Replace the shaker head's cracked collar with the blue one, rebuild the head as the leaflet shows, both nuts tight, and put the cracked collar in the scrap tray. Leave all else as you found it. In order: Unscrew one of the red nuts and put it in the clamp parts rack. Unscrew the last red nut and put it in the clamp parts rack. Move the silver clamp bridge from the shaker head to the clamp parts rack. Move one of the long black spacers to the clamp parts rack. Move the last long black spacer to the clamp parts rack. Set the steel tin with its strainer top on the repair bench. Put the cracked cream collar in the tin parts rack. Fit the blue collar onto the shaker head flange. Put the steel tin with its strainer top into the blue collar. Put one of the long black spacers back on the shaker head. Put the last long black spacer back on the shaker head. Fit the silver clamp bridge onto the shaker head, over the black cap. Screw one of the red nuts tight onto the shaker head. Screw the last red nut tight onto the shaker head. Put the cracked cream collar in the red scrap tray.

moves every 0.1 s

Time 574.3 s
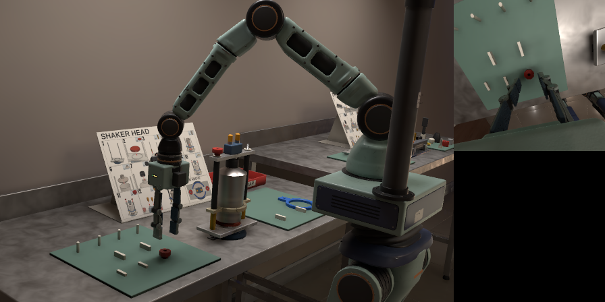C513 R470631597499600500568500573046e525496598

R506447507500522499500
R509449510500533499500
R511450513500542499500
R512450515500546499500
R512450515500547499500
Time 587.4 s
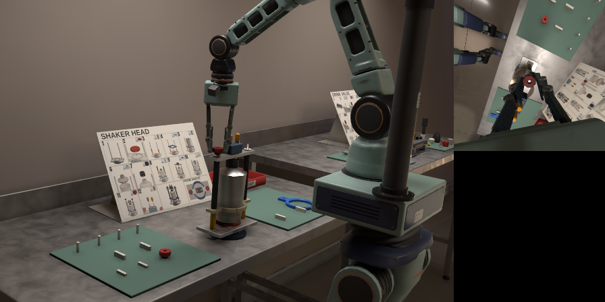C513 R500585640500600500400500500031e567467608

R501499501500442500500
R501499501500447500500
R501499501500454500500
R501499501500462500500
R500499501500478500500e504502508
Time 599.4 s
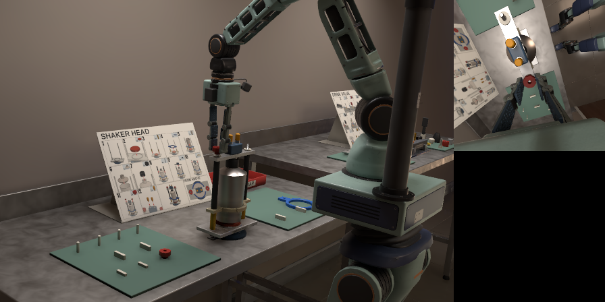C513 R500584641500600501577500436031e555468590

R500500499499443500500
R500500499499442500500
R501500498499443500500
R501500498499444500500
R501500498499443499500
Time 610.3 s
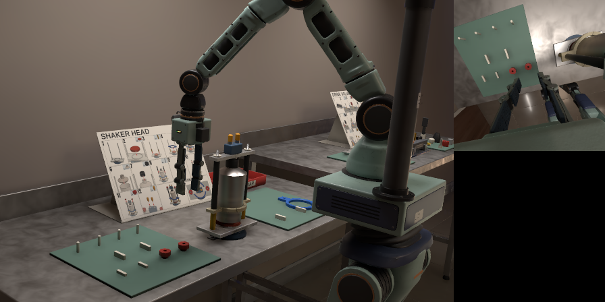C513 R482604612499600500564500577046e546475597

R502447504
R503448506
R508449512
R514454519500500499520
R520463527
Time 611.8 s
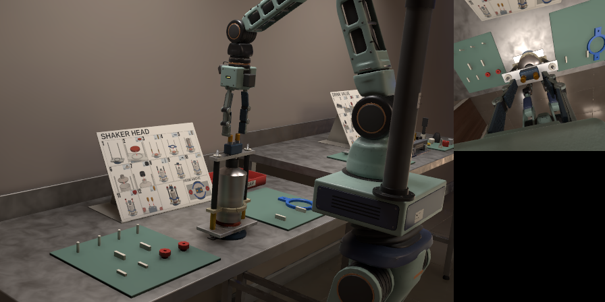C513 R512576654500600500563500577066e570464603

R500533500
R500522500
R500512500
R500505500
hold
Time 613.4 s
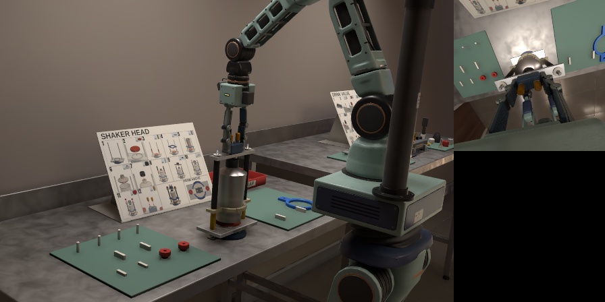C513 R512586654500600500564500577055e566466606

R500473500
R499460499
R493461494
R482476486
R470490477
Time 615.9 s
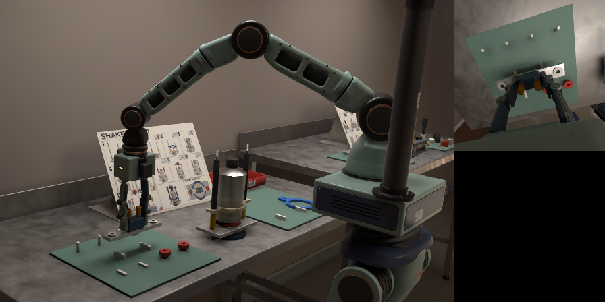C513 R447633600501600500564499577055e517508594

R501534501
R501522500
R500512500
R500505500
hold
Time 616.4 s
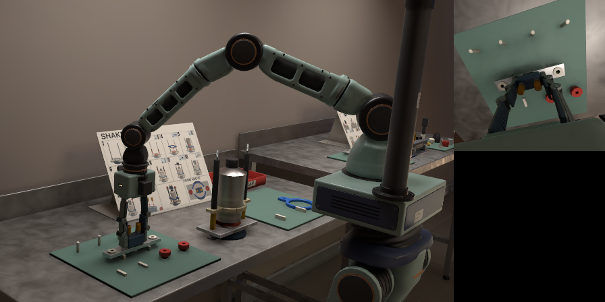C513 R447643601500600500564500577055e514515594

hold
R500501500500500500519
hold
hold
R501500500
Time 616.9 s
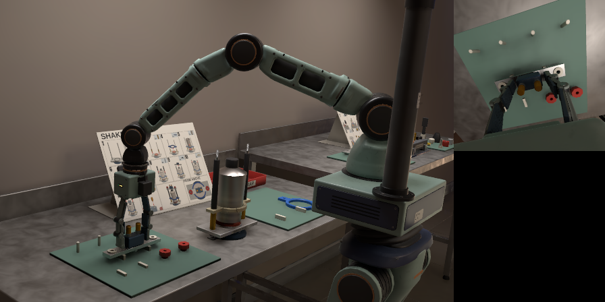C513 R447643601500600500564500577074e514515594

R501498500
R500491500
R500481500
R500466500
R502455501500500500460
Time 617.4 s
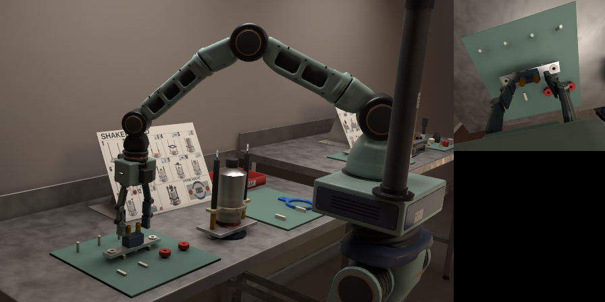C513 R447634601500600500564500577074e516509594

R508451506
R515452511
R522456516
R527461519
R529463521
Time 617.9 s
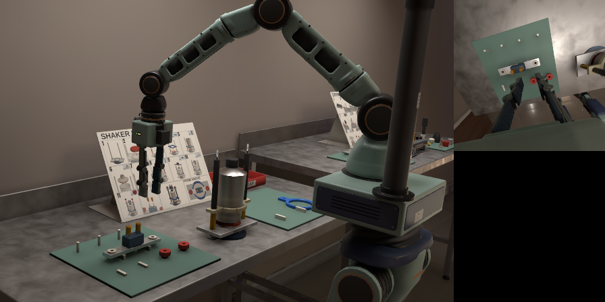C513 R456610607499600500564500577034e529490596

R529463521
R530462522
R529463521
R529463521
R531465522
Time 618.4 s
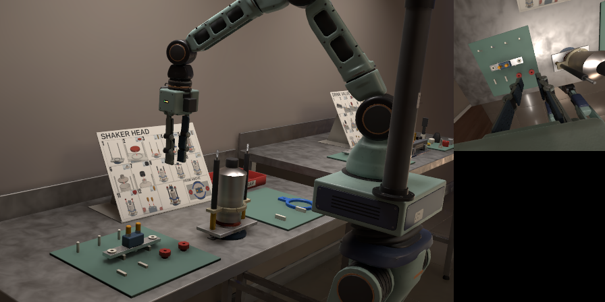C513 R474587620499600500564500577034e546475599

R535470525
R538476527
R539485528
R541493529
R536501526
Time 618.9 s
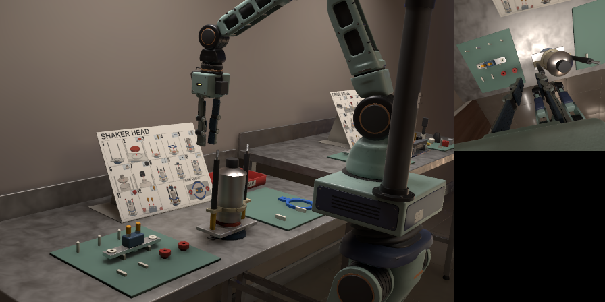C513 R494578636499600500564500577034e562466600

R528508520
R516523512
R506536505500500499500
R501538501
R500532500
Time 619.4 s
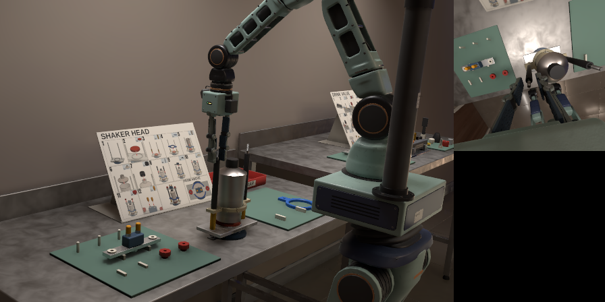C513 R500593641500600500564500577034e560468605

R500521499
R500512499
hold
R501501500
hold
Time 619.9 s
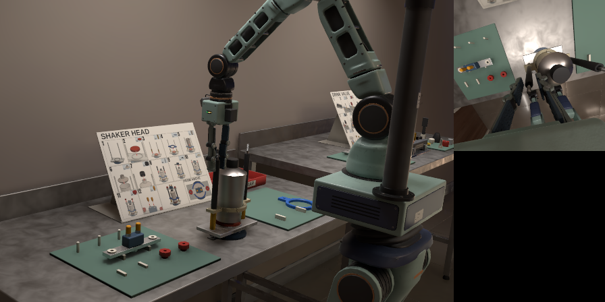C513 R500598640500600500564500577034e557470606

R500500500500500500475
hold
R499501500
hold
hold
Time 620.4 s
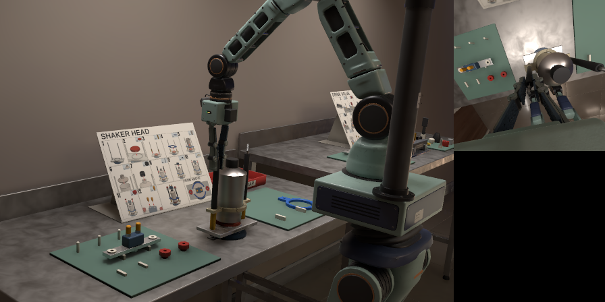C513 R500598640500600500564500577017e557470606

hold
hold
hold
R500490500
R500478500
R500461500
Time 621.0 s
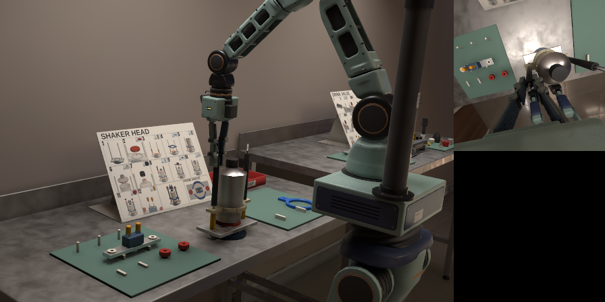C513 R500593640500600500564500577017e559469605

R500451500
R500445500
R500444500
R500443500
R500445500
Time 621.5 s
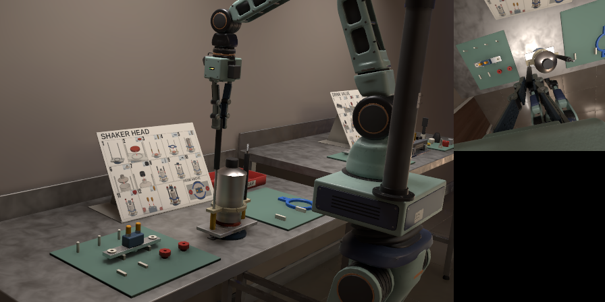C513 R500564640500600500564500577017e571463598

R499447500
R498453500
R489468498
R478485496
R463503493
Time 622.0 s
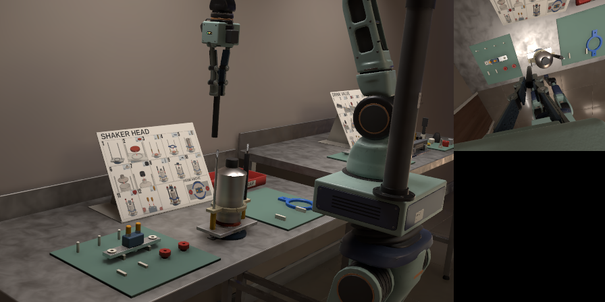C513 R496544639500600500564500577017e571462597

R453514491
R449522489
R451526489
R453530489
R456533490
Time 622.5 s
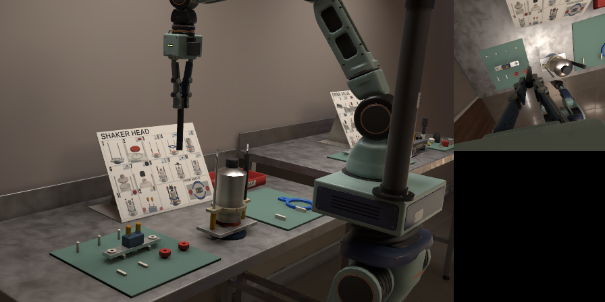C513 R473553634501600500564499577017e551473602

R457536491
R458536491
R457537491
R457537491
R458537491
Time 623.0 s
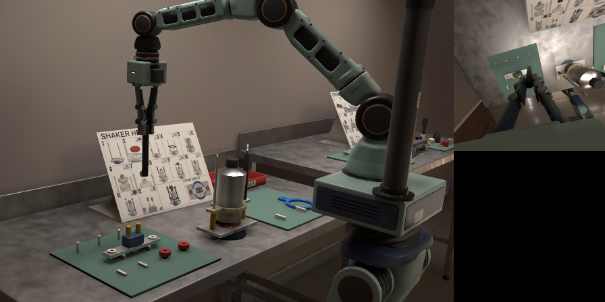C513 R447575627501600500564499577017e530491604

R460538491
R470541494
R480542496
R491532499
R497520500
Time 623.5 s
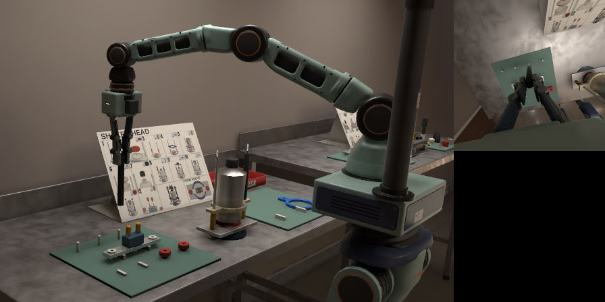C513 R434595623501600500564499577017e518511604

R500509501
hold
hold
hold
hold
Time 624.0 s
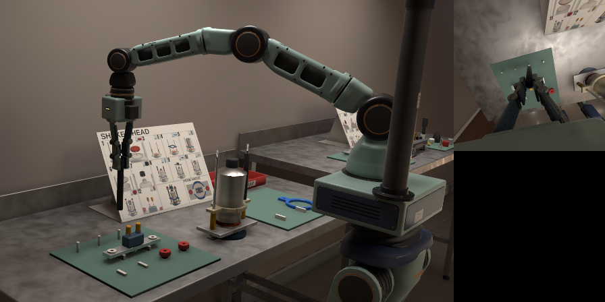C513 R434597624500600500564500577017e518511604

R500507500
R500516499
R500526499
R500530499
R501525500
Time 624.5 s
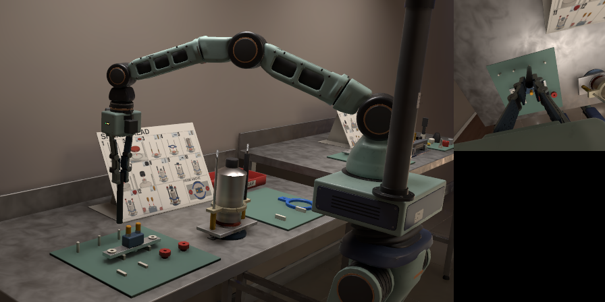C513 R434607623500600500564500577017e516515604

R500516500
R500506500
hold
hold
hold
hold
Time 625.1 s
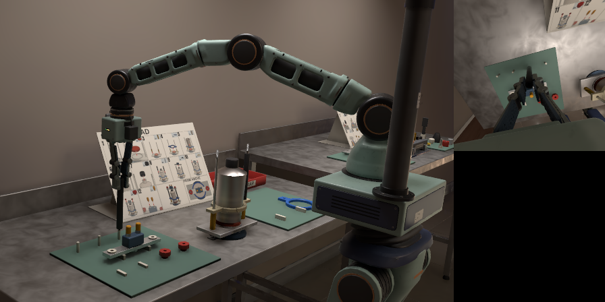C513 R434611623500600500564500577017e516516604

R500502500
R500505500
R500506500
R500506500
R500506500
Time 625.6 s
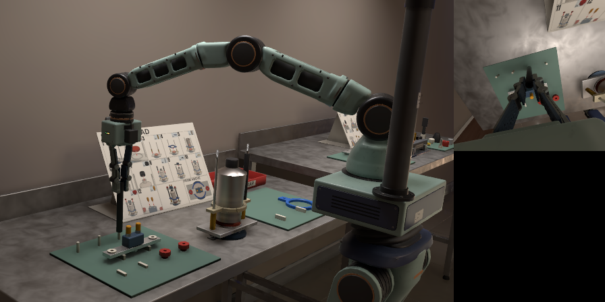C513 R434614623500600500564500577017e515517604

R500505500
R500505500
R500505500
R500506500
R500506500
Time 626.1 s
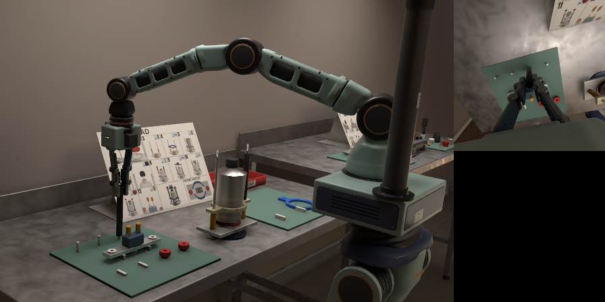C513 R434617623500600500564500577017e515518604

R500506500
R500505500
R500505500
R500505500
hold
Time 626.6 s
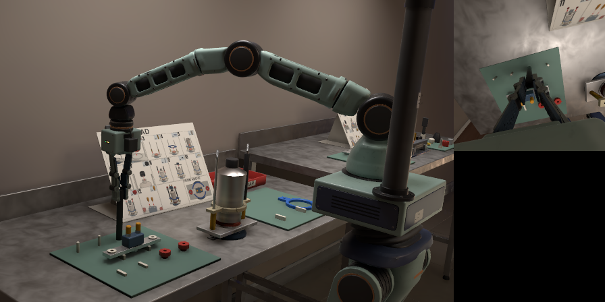C513 R434620623500600500564500577017e514520604

hold
R500501500500500500517
hold
hold
hold
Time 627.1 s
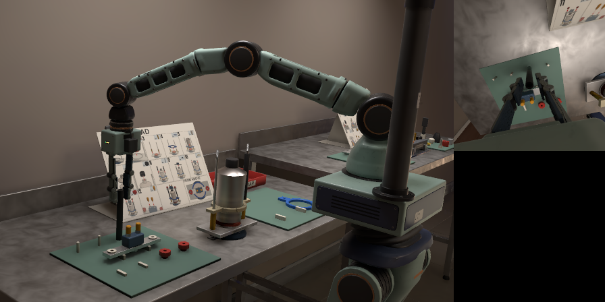C513 R434620623500600500564500577034e514520605

R500498500
R500490500
R501479501
R504464502
R509455504
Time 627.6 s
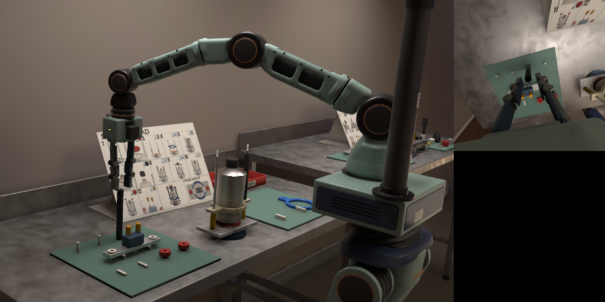C513 R435608624500600500564500577034e516515604

R519453509
R530457514
R535459517
R537462516
R539467517
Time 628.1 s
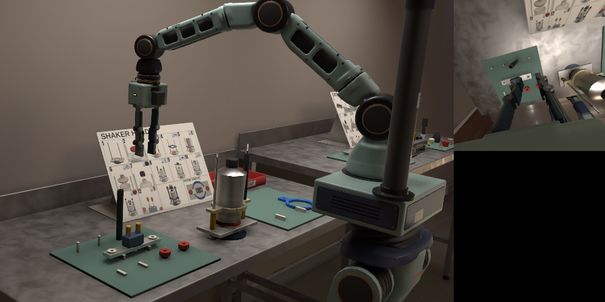C513 R451586632499600500564500577034e530492606

R542472520
R546481522
R549489523
R550495524
R551497524
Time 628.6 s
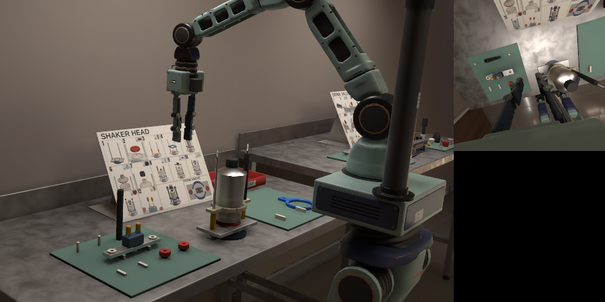C513 R477578645499600500564500577034e548476608

R551499523
R550499523
R550499524
R550499524
R550499524
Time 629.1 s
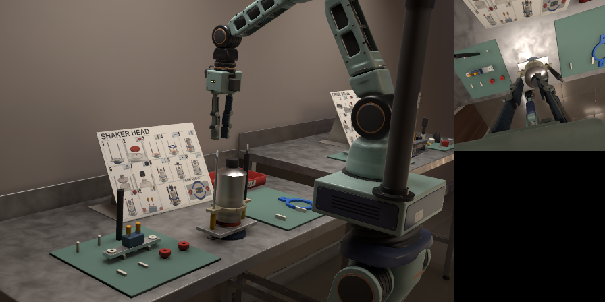C513 R501578657499600500564500577034e564468609

R549499523
R544501520
R538506517
R524521511
R510535506
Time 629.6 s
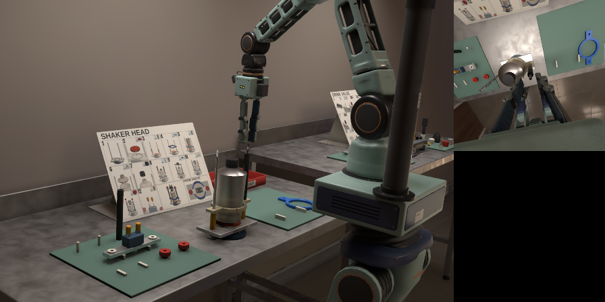C513 R523584668500600500564500577034e571466611

R503540502
R500535500
R501524499
R500513500
hold
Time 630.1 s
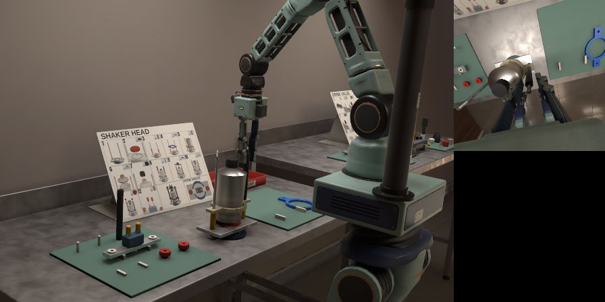C513 R523597668500600500564500577034e566470617

hold
R500500500500500500475
hold
R500501500
hold
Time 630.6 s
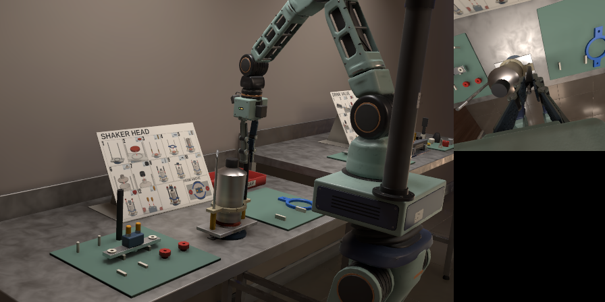C513 R523598668500600500564500577018e566471617

hold
hold
hold
hold
R500491500
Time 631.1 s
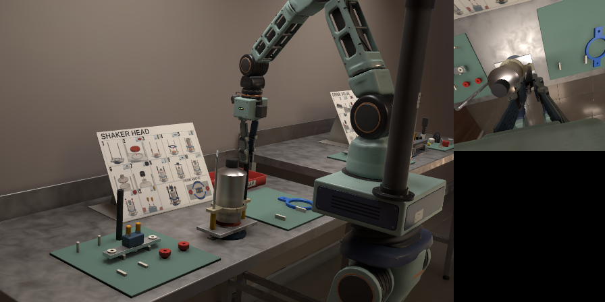C513 R523597668500600500564500577017e566471617

R500479500
R500464500
R500452500
R500447500
R500445500
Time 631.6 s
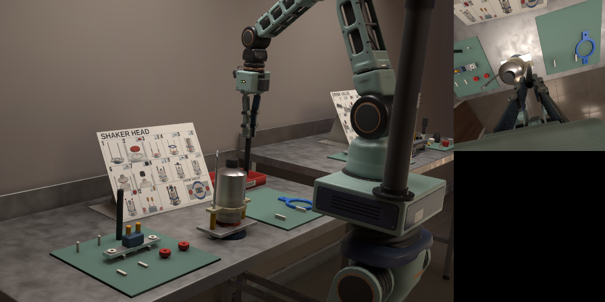C513 R523574668500600500564500577017e573465609

R499445500
R499447500
R499449500
R498451500
R492461498
